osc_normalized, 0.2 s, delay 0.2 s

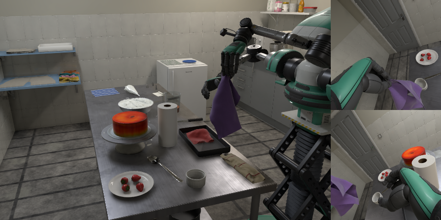R 444 -205 1170, 30 87 -40, 95 -33 0, 34, tips 15 22 125, 21 71 125, 4 71 125, -12 72 122, -27 74 110. L 506 24 1330, 14 9 -99, -83 -53 -17, 0, tips 16 -40 125, 21 -52 126, 4 -46 125, -13 -47 121, -28 -49 109. Base. Camera 1100 1073 1594, -28 -90 -34, -95 30 -1

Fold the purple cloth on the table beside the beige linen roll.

[0.025, 0.082, -0.001, 0.013, -0.004, -0.067, 0.29, 0.000, 0.000, 0.000, 0.000, 0.000, 0.000, 0.000, 0.000, 0.000, 0.000, 0.000, 0.000, 0.000, 0.000, 0.000, 0.001, 0.010, -0.038, -0.001, 0.000, 0.115, 1.00, 0.000, 0.000, 0.000, 0.000, 0.000, 0.000, 0.000, 0.000, 0.000, 0.000, 0.000, 0.000, 0.000, 0.000, 0.000, 0.000, 0.000, 0.000]
